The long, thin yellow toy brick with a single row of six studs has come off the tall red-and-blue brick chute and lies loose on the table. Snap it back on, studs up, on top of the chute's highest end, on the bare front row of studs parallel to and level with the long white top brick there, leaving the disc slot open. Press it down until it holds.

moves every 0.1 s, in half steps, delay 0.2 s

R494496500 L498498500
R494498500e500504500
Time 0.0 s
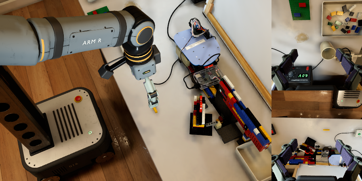C556 R481665364500600500462500593106e418570328 L451678538500600500462500593106e376630508

R494504500e500510500 L498496500
R496514500e500518500 Le504516502
R496524500e500528500 Le506524502
R496532500e500538500 Le506532504
R496540498e500544500 Le508538504
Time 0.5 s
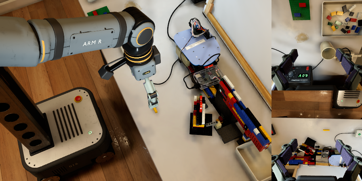C556 R480666364500600500462500593106e418571328 L451678538500600500462500593106e376631508

R496544498e500550500 Le510542506
R496548500e500552500 Le512544506
R494548500e500554500 Le514544506
R494546500e500550500 Le514542506
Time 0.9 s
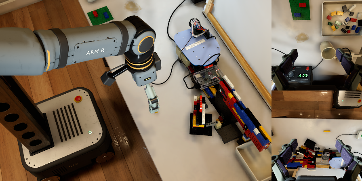C556 R481672364500600500462500593106e418577328 L451678538500600500462500593106e377637508

R494540500e500546500 L496500502e512536506
R496532500e500538500 Le510530506
R496524500e498530500
Re500518500
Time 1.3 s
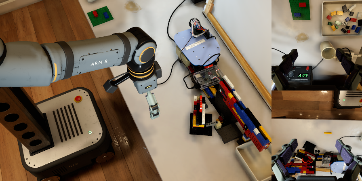C556 R480680364500600500462500593106e418585328 L451678538500600500462500593106e379644509

hold
hold
L498500500
hold
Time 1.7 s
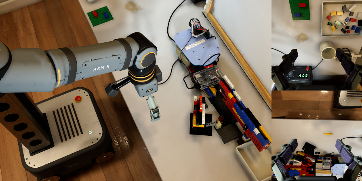C556 R481684364500600500462500593106e418589328 L451678538500600500462500593106e379647510

hold
R494500498 L498502500
R494510498e498514500 L498512500e502510500
R494526500e498532500 L496530500e500528500
R496546500e492562498 L496548500e500546500
R496558500e488584496 L498560502e500556500
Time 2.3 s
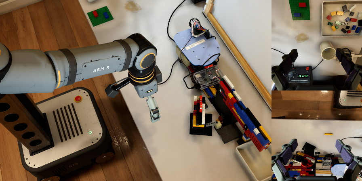C556 R480685364500600500462500593106e418589328 L451679538500600500462500593106e380647509

R498558500e494572498 L498560502e502560502
R496548500e506544502 L498550502e502554502
R496530500e508520502 L498532502e502538502
Re506508502
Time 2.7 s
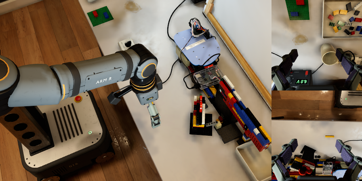C556 R480694364500600500462500593106e417600327 L451688538500600500462500593106e379656509

hold
hold
hold
R496506506500500498460e472558497
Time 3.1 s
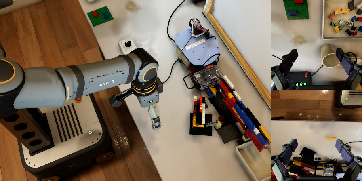C556 R481697364500600500462500593106e418602328 L451691539500600500462500593106e380660510

R497514518502500494460e462600499
R497524532504500492460e454630505
R499532542504500490460
R500538548504500488463
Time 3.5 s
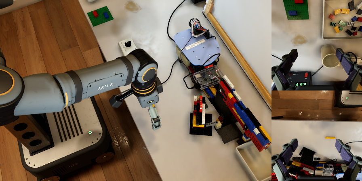C556 R481698366501600501462500593101e416608327 L451691539500600500462500593106e380661510

R502542552504500488500
R504542554504500488500
R506542556504500488500
R506540554504500488500
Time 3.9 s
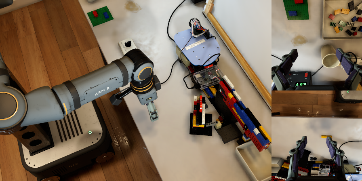C556 R481705373507600503462500592059e409627331 L451691539500600500462500593106e380660510

R504538550504500488500
R501534544504500488500
R501528538504500490500
R499518528
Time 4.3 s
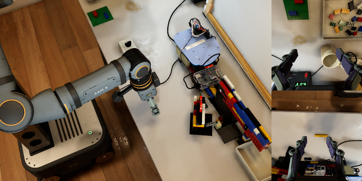C556 R482711381513599505462500592059e404642339 L451691539500600500462500593106e380660509

R499508516502500496500
hold
hold
hold
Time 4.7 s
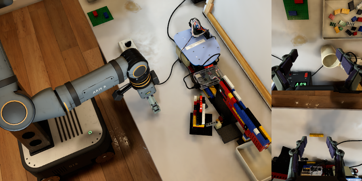C556 R483715385516598506462500592059e402649344 L451691539500600500462500593106e380660509

hold
hold
R496496500
hold
hold
R496496500
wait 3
R498500500
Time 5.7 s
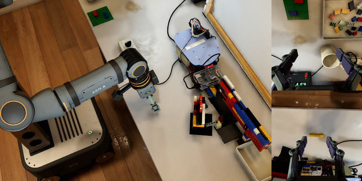C556 R482714385516598506462500592059e402648344 L451691539500600500462500593106e380660509

R498504498
R500508498
R500510498
R500512498
R500512500
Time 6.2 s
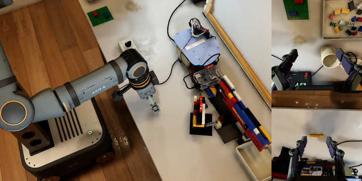C556 R482715385516598506462500592059e401649344 L451691539500600500462500593106e380660509

R500512500
R500512500
R498514500
R498514500
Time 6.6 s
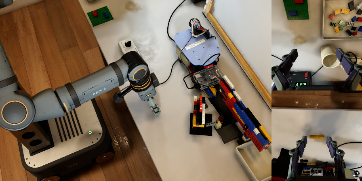C556 R483717385516598506462500592059e401650345 L451691539500600500462500593106e380660509

R500514500
R500512498
R500510500
R498508500
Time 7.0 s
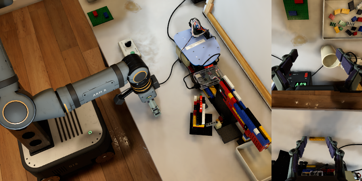C556 R483720385516598507462500592059e400652347 L451691539500600500462500593106e380660509

hold
R498498500
hold
hold
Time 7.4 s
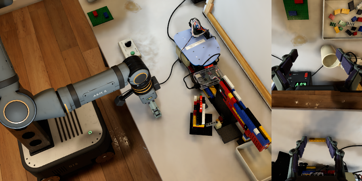C556 R483721385517598507462500592060e400652348 L451691539500600500462500593106e380660509

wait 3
R496496500
R492496500
R490494500
R490494502
hold
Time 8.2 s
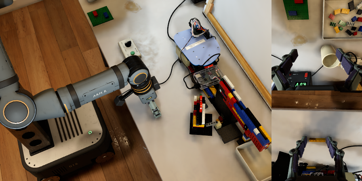C556 R483721385516598506462500592059e400652348 L451692539500600500462500593106e380660509

hold
hold
R498498500500500500470
hold
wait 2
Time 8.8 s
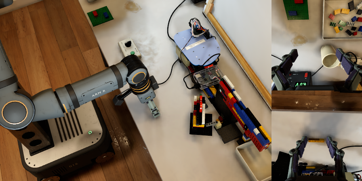C556 R482721385516598506462500592059e400652347 L451692539500600500462500593106e380660509

hold
hold
hold
hold
hold
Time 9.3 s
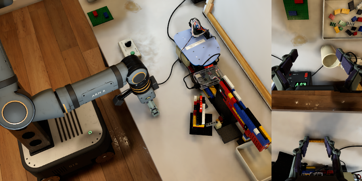C556 R482721385516598506462500592047e400652347 L451692539500600500462500593106e380660509

hold
R498490500
R498484500
R498476500
R498470500
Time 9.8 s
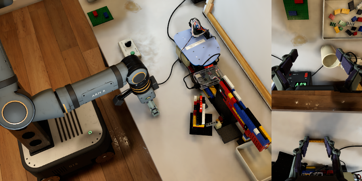C556 R482721385516598507462500592047e400652347 L451692539500600500462500593106e380660509

R498464498
R500456498
R502450498
R504442498
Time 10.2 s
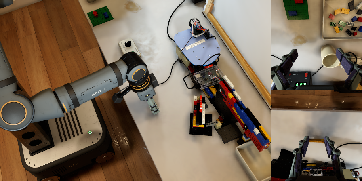C556 R482717385517598506462500592047e401649344 L451692539500600500462500593106e380660509

R504438500
R502432502
R504428502
R508426500
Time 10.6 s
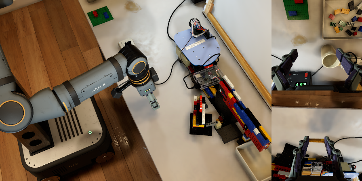C556 R483709384517598506462500592047e404643339 L451692539500600500462500593106e380660509

R514424498
R520422497
R526420497
R534422497
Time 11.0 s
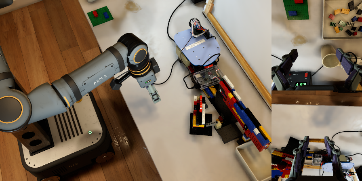C556 R484698384517598506462500592047e409633334 L451692539500600500462500593106e380660509

R542426497
R552430494
R560438494
R568448494
